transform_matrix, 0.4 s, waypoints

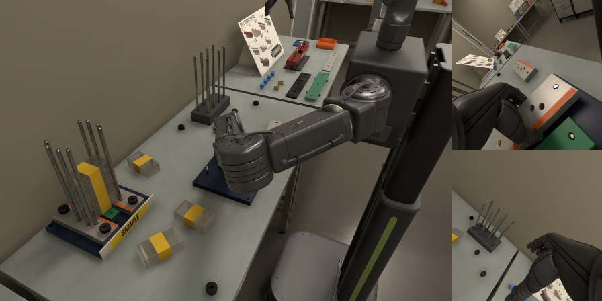R 435 -322 396, 0 0 -100, 100 0 0, 81, tips 13 -10 103, 18 89 104, 3 89 105, -11 90 102, -24 88 86. L 390 118 45, 5 -1 -100, 5 100 -1, 48, tips 13 -9 105, 17 -70 105, 3 -69 105, -10 -70 102, -23 -65 91. Base. Camera 103 882 691, 33 -72 -61, -91 -42 1
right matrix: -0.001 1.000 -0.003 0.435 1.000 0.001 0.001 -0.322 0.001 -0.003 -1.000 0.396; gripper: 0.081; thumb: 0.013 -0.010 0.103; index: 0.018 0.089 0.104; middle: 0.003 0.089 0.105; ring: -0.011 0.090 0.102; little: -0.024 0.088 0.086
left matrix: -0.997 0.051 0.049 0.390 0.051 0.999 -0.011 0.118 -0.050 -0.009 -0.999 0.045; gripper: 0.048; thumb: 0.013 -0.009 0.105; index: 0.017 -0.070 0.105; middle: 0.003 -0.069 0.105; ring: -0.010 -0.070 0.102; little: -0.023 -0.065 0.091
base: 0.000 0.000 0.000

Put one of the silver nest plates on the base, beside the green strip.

right matrix: -0.001 1.000 -0.002 0.435 1.000 0.001 0.001 -0.322 0.001 -0.002 -1.000 0.396
left matrix: -0.997 0.052 0.049 0.390 0.051 0.999 -0.011 0.119 -0.049 -0.008 -0.999 0.045; gripper: 0.039; thumb: 0.013 -0.014 0.104; index: 0.017 -0.068 0.106; middle: 0.003 -0.067 0.105; ring: -0.011 -0.071 0.102; little: -0.023 -0.066 0.092
